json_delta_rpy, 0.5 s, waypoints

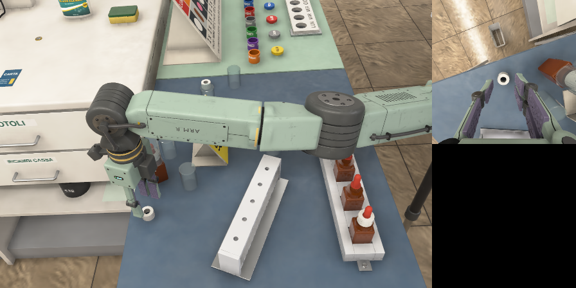R 896 141 56, 0 0 -100, -34 -94 0, 42. Base. Camera 697 639 715, 5 -70 -71, -100 1 -8

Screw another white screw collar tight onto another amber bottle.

{"arm": {"position": {"x": -1.0, "y": -0.1, "z": -32.5}}}
